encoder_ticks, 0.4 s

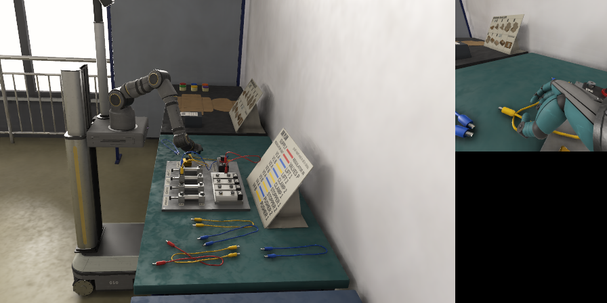R joints 27 54 -16 98 -106 -70 83, 429 -107 35, -20 61 -76, 95 31 0, 13, tips 14 21 91, 14 57 92, 5 36 62. Torso joints 594. Base. Camera 387 -1957 832, 11 92 -39, 99 -10 6
2356,2666,1868,3168,839,1247,2995,13,14,21,91,14,57,92,5,36,62,594,0,0,2048

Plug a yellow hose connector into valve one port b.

2345,2655,1874,3205,857,1274,2970,13,14,21,90,14,57,92,5,36,62,594,0,0,2048
